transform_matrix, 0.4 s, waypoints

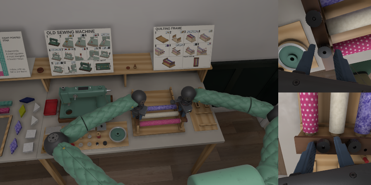R 722 -112 144, 1 0 -100, 97 25 1, 36. L 716 184 143, 0 1 -100, -49 -87 -1, 36. Base. Camera -58 310 1391, 61 -10 -78, -11 -99 4
right matrix: -0.254 0.967 0.012 0.722 0.967 0.254 0.000 -0.112 -0.003 0.012 -1.000 0.144; gripper: 0.036
left matrix: 0.871 -0.491 -0.003 0.716 -0.491 -0.871 0.012 0.184 -0.009 -0.009 -1.000 0.143; gripper: 0.036
base: 0.000 0.000 0.000

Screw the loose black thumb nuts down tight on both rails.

right matrix: -0.910 0.415 0.017 0.723 0.415 0.910 0.002 -0.112 -0.014 0.009 -1.000 0.145
left matrix: 0.934 0.359 -0.003 0.716 0.359 -0.934 0.005 0.184 -0.001 -0.006 -1.000 0.142
